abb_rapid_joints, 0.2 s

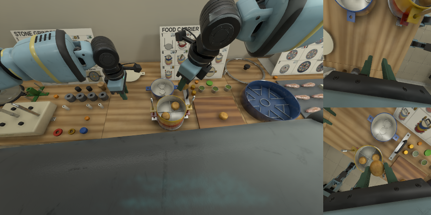R joints 131 40 -103 122 97 -73 36, 420 -120 246, 14 13 -98, 70 -71 0, 38. L joints 110 33 -97 104 88 -83 -22, 470 133 147, 0 0 -100, -100 5 0, 27. Torso joints 457. Base. Head -6 60. Camera 149 -7 556, 49 -5 -87, -10 -99 0
T_ROB_R: MoveAbsJ [130.8,39.5,-103.1,121.6,97.0,-73.3,36.0], vmax, fine, tool0;
T_ROB_R: g_MoveTo 38.0;
T_ROB_L: MoveAbsJ [110.4,33.4,-97.1,104.0,88.3,-83.3,-22.0], vmax, fine, tool0;
T_ROB_L: g_MoveTo 27.4;
Set_torso [457.1];
Set_base [0.0,0.0,0.0];
Set_head [-5.8,60.2];

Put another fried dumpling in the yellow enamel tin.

T_ROB_R: MoveAbsJ [129.6,32.2,-103.3,118.6,95.9,-71.5,40.3], vmax, fine, tool0;
T_ROB_R: g_MoveTo 36.7;
T_ROB_L: MoveAbsJ [110.1,33.4,-97.2,103.9,88.2,-83.1,-22.0], vmax, fine, tool0;
Set_torso [458.6];
Set_base [0.0,0.2,0.0];
Set_head [-5.7,60.2];
